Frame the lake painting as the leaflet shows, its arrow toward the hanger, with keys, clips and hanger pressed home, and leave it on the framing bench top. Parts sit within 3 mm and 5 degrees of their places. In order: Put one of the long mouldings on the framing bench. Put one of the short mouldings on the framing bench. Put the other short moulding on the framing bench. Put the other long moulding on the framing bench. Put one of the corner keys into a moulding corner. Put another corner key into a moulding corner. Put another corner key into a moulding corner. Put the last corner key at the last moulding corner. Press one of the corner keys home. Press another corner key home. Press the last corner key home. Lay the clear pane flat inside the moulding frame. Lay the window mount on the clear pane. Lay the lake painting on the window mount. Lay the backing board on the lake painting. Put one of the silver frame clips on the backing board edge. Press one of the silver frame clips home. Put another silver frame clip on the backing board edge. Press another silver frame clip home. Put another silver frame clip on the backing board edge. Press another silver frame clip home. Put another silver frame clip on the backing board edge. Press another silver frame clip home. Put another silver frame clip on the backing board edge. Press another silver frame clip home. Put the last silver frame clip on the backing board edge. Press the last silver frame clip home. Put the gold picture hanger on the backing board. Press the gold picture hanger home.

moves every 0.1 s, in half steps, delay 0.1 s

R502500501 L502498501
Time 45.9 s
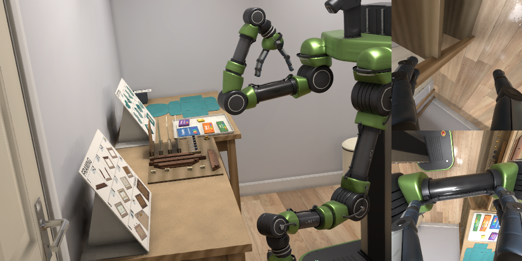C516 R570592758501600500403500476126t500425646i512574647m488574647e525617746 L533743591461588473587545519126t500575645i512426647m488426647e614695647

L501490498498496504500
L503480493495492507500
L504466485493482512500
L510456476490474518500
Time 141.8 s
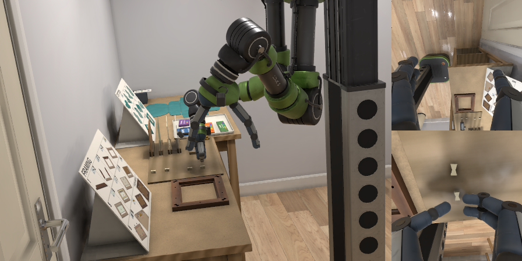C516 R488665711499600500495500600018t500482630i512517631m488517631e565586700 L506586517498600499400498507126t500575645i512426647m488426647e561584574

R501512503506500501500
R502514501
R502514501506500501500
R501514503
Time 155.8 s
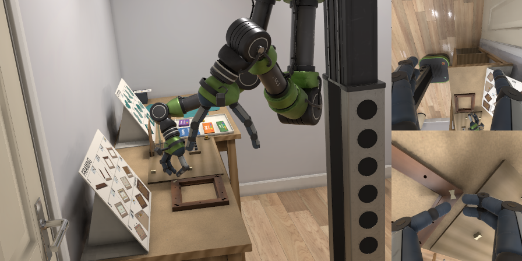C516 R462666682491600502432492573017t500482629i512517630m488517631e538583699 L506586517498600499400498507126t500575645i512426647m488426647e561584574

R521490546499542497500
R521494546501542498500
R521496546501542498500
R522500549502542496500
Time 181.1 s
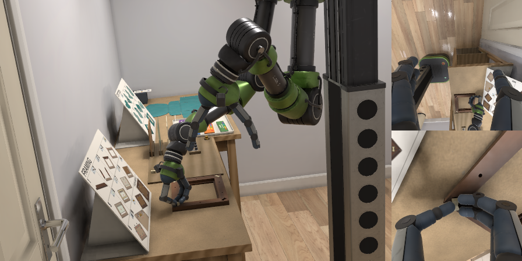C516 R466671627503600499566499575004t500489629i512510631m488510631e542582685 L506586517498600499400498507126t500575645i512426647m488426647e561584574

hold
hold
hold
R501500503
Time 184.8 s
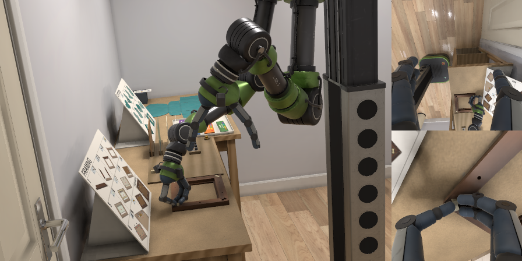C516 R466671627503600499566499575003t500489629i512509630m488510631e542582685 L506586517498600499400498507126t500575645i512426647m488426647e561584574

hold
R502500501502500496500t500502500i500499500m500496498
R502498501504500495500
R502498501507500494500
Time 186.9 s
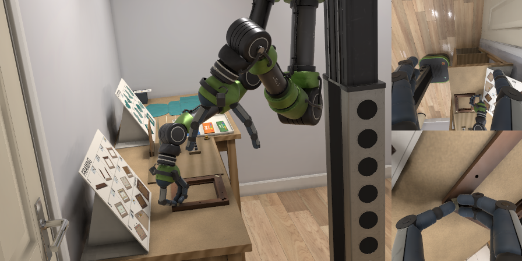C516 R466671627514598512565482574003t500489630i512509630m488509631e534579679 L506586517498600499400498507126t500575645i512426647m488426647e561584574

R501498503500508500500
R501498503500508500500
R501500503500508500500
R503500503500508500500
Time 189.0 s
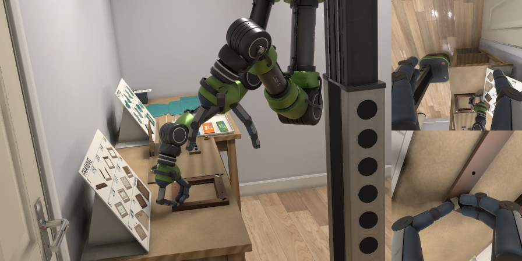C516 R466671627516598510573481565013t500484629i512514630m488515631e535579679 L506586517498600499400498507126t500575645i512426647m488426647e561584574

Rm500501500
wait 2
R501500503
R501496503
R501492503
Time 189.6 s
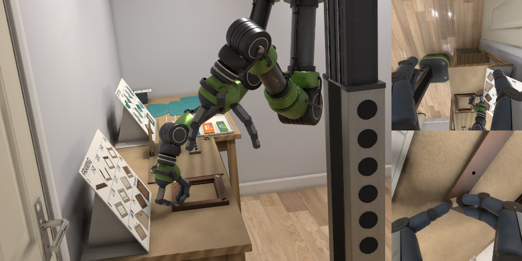C516 R466670627516598510573481565019t500481629i512517630m488517630e535579679 L506586517498600499400498507126t500575645i512426647m488426647e561584574

R501486503t500499501
R501484503t500501500
R503482503t500503500
R503484503
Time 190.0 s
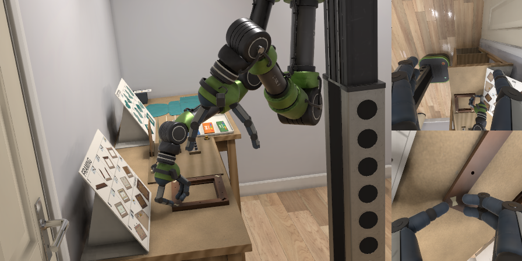C516 R466669627516598510573481565021t500479630i512517630m488517630e535579680 L506586517498600499400498507126t500575645i512426647m488426647e561584574

hold
hold
hold
R500496504
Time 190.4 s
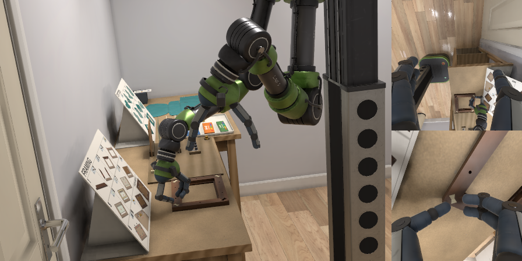C516 R466667627516598510573481565018t500482630i512517630m488517630e536580680 L506586517498600499400498507126t500575645i512426647m488426647e561584574

R497492518499494502500
R490486539499488502500
R480480566497482503500
R473478588497476503500
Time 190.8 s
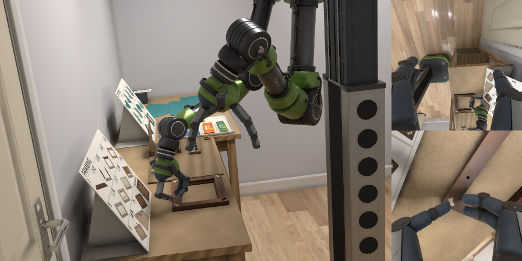C516 R465666631515598511571482568018t500482630i512517630m488517630e537580682 L506586517498600499400498507126t500575645i512426647m488426647e561584574

R471482603497470503500
R469486607497468503500
R470492609497468503500
R469496608497468503500
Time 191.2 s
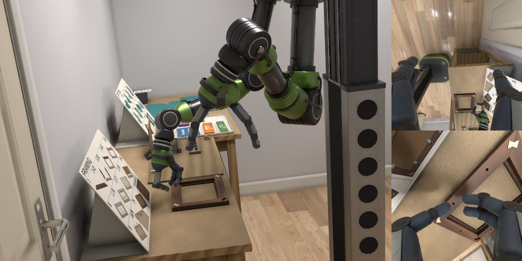C516 R460663647512599511559485579018t500482630i512517630m488517630e539582688 L506586517498600499400498507126t500575645i512426647m488426647e561584574

R468498610497468503500
R466498609497468503500
R466498609497468503500
R464498609497468503500
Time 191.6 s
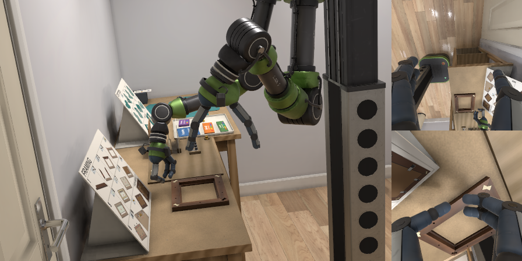C516 R455663665508599510544487589018t500482630i512517630m488517630e539583693 L506586517498600499400498507126t500575645i512426647m488426647e561584574

R464498609497468503500
R464498609497468503500
R464496609498468504500
R466498609498468504500
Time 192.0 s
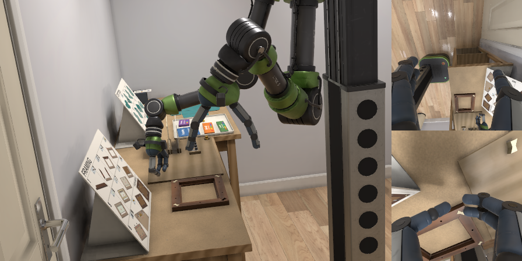C516 R449663682505599509528490596018t500482630i512517630m488517630e534581698 L506586517498600499400498507126t500575645i512426647m488426647e561584574

R467504608497468503500
R469512607497468503500
R471518597497470503500
R475520583498474504500
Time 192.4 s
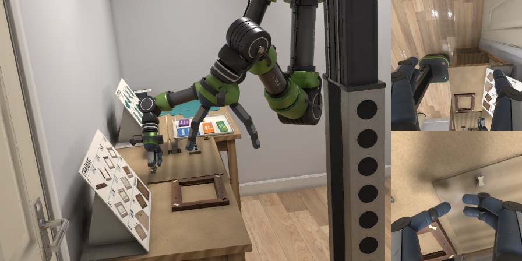C516 R443664700501600508510492599018t500482630i512517630m488517630e526578703 L506586517498600499400498507126t500575645i512426647m488426647e561584574

R481518564499482502500
R489512545499486502500
R495506526
hold
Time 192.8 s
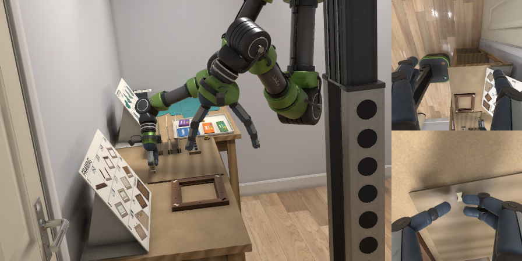C516 R439667710499600507499493600018t500482630i512517630m488517630e517573709 L506586517498600499400498507126t500575645i512426647m488426647e561584574

hold
hold
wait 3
R502500501
R501502503
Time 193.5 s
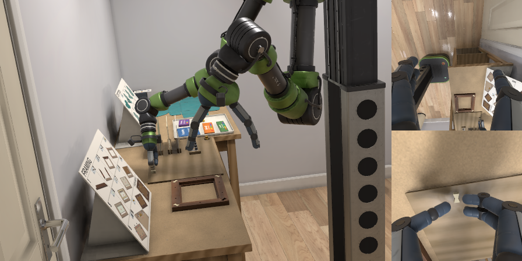C516 R439667711499600507498493600018t500482630i512517630m488517630e516572710 L506586517498600499400498507126t500575645i512426647m488426647e561584574

R501506503500502500500
R501508503
R501510503
R501512503500502500500
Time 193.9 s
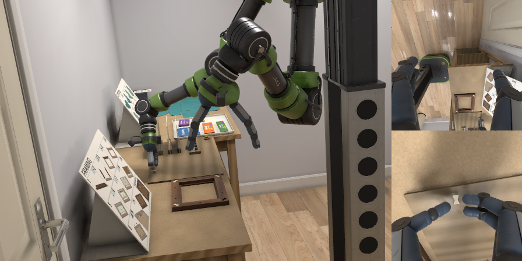C516 R439668711499600507499493600018t500482630i512517630m488517630e515572710 L506586517498600499400498507126t500575645i512426647m488426647e561584574

R501510503
R501510503
R501510503500502500500
R502510501
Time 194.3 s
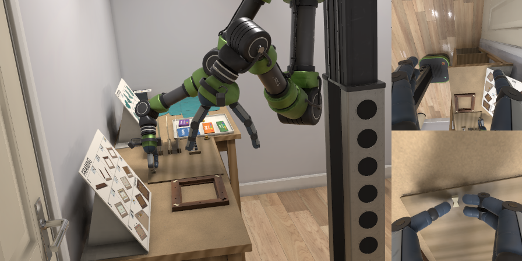C516 R439670712499600507500493600018t500482630i512517630m488517630e513570710 L506586517498600499400498507126t500575645i512426647m488426647e561584574

R502510501
R502508501
R502506501
hold
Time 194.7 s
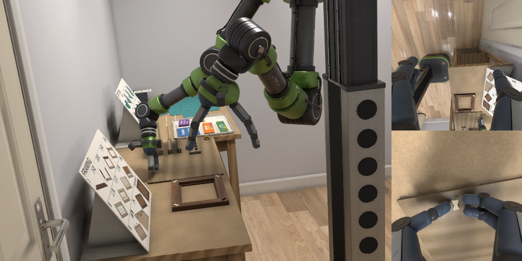C516 R439672712499600507500493600018t500482630i512517630m488517630e510568711 L506586517498600499400498507126t500575645i512426647m488426647e561584574

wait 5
R503498499
hold
hold
hold
Rt500505499i500496500m500496500
Rt500505499m500495500
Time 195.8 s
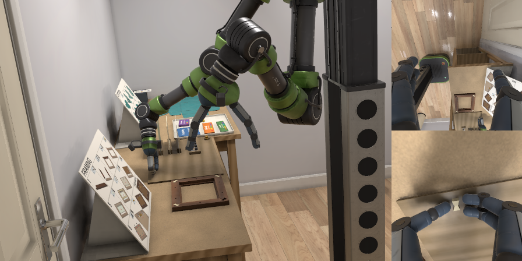C516 R439673712499600507500493600016t500483630i512516630m488517630e510568711 L506586517498600499400498507126t500575645i512426647m488426647e561584574

Rt500505500i500495500
Rt500505500i500495500m500495500
Rt500504500i500495500m500495500
Ri500495500m500495500
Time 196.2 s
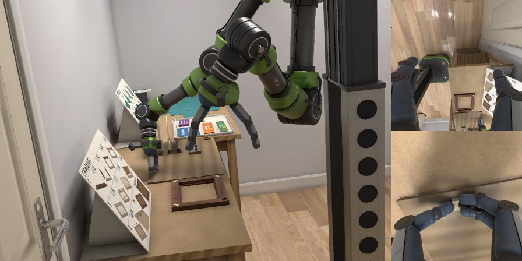C516 R439673712499600507500493600006t500488629i512511630m488512631e510568711 L506586517498600499400498507126t500575645i512426647m488426647e561584574

Rt500501499i500500499m500500499
Rt500503498i500499499m500499499
hold
Ri500498499m500498499
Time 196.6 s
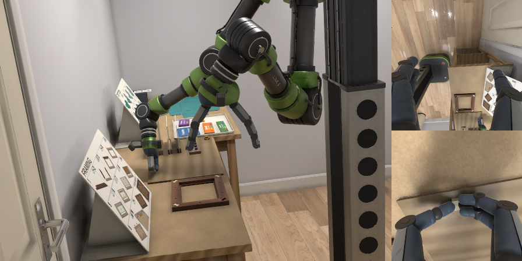C516 R439673712499600507500493600005t500489629i512511631m488511631e510568711 L506586517498600499400498507126t500575645i512426647m488426647e561584574

Rt500503499
hold
hold
hold
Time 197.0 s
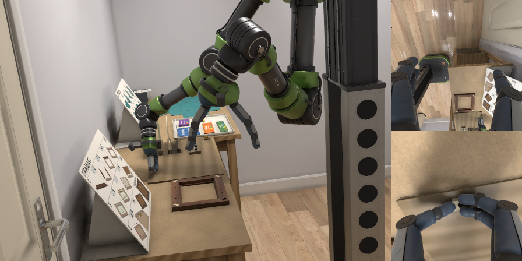C516 R439673712499600507500493600005t500489629i512511631m488511631e510568711 L506586517498600499400498507126t500575645i512426647m488426647e561584574

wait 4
R502478501
R503456497
R519440480500494500500
R540440458498488499500
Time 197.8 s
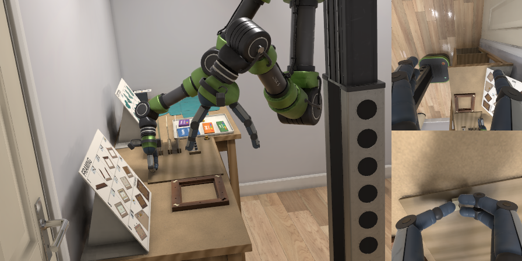C516 R439669712499600507500493600005t500489629i512511631m488511631e516572710 L506586517498600499400498507126t500575645i512426647m488426647e561584574

R561456435500480500500
R572474418500476500500
R578490410500474500500
R579498408500474500500
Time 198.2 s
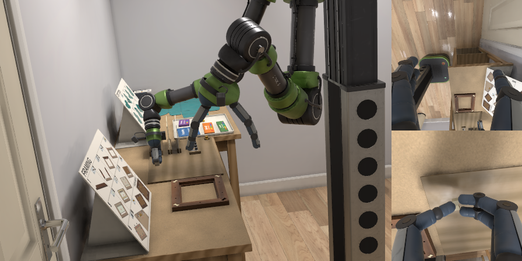C516 R448662701498600507490493599004t500489629i512511631m488511631e530580704 L506586517498600499400498507126t500575645i512426647m488426647e561584574

R579502408498474499500
R579502408499472497500
R576500409498472499500
R576498409500472500500
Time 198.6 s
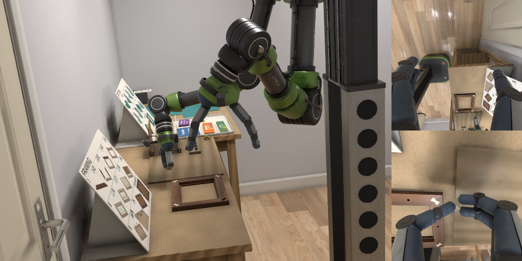C516 R460662685498600507475493596004t500489629i512511631m488511631e541583699 L506586517498600499400498507126t500575645i512426647m488426647e561584574

R578498410498474499500
R578498410498474499500
R578500410498474499500
R578498410500474500500
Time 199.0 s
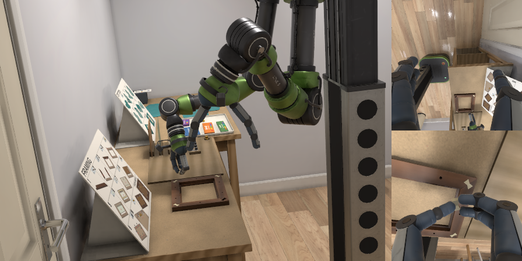C516 R472662670497600506460493591004t500489629i512511631m488511631e551585697 L506586517498600499400498507126t500575645i512426647m488426647e561584574

R580498410500474500500
R580498410498474499500
R578498410498472499500
R578498410498472499500
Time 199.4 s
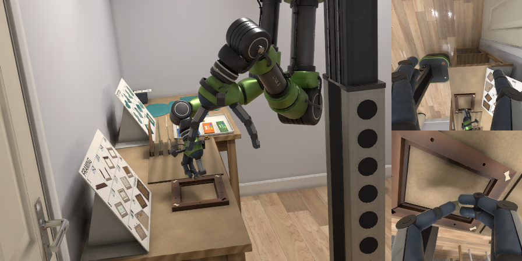C516 R483662657496600506449492585004t500489629i512511631m488511631e555586697 L506586517498600499400498507126t500575645i512426647m488426647e561584574

R578498410498472499500
R576498411498474499500
R570500419498476499500
R562500431498480499500
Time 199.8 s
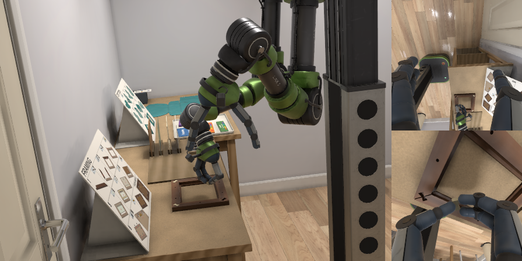C516 R495662641495600505436493576004t500489629i512511631m488511631e558586696 L506586517498600499400498507126t500575645i512426647m488426647e561584574

R549500447498484499500
R536500463498488499500
R520498478
hold
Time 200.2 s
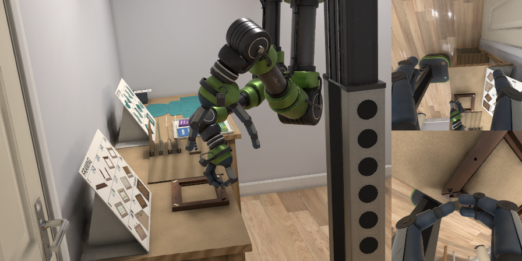C516 R504662631495600505428493569004t500489629i512511631m488511631e558586695 L506586517498600499400498507126t500575645i512426647m488426647e561584574

hold
R502500501
hold
hold
hold
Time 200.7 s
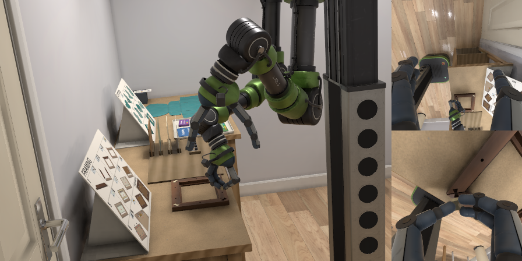C516 R505662629495600504427493568004t500489629i512511631m488511631e558586695 L506586517498600499400498507126t500575645i512426647m488426647e561584574

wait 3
R501500503
hold
hold
R501504503499500502500
R498510504497500501500
R498518504497500503500
R498522504497500503500
